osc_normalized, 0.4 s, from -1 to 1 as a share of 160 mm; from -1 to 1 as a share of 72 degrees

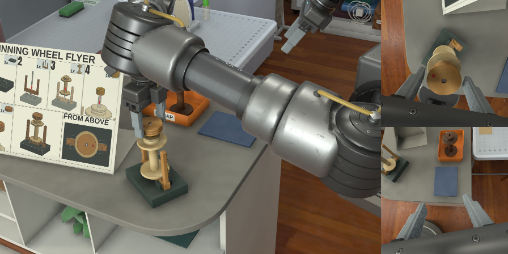R 508 -206 289, 47 28 -84, 50 -86 0, 66. L 616 171 188, 0 0 -100, 14 -99 0, 68. Camera -179 813 898, 59 -57 -58, -72 -70 -4

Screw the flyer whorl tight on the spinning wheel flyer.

[0.000, 0.000, 0.000, 0.000, 0.000, 0.000, -0.19, 0.000, 0.003, 0.000, 0.000, 0.001, 0.109, -0.24]
